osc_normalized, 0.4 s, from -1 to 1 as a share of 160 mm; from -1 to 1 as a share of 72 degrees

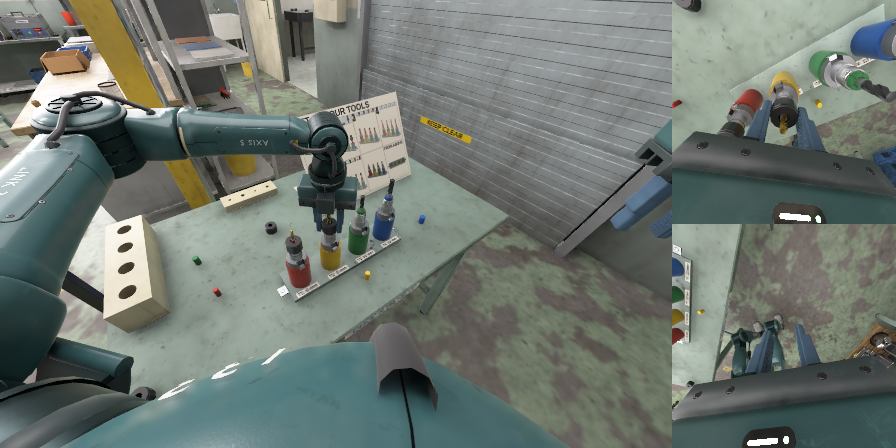R 393 -323 1104, 0 0 -100, -12 -99 1, 31. L 463 107 934, 0 0 -100, 10 -99 0, 34. Base. Head 12 46. Camera 108 16 1317, 68 14 -72, 21 -98 0

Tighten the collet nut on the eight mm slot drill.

[0.000, 0.000, 0.000, 0.000, 0.000, 0.000, 0.44, 0.002, -0.002, -0.001, -0.002, -0.004, -0.578, 0.12, 0.000, 0.000, 0.000, 0.000, 0.000]
